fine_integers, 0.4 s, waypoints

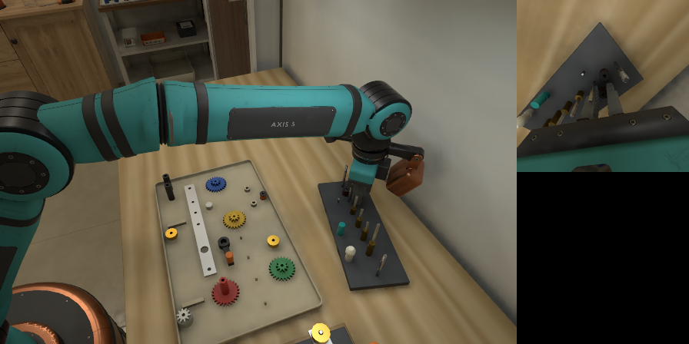R 961 93 829, 0 1 -100, 57 82 0, 15. Camera 673 -363 1381, 10 72 -69, 98 -18 -4
96086,9265,82904,-9383,-29967,-87,1487

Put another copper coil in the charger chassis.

96034,9236,83062,-9370,-29978,-68,2987
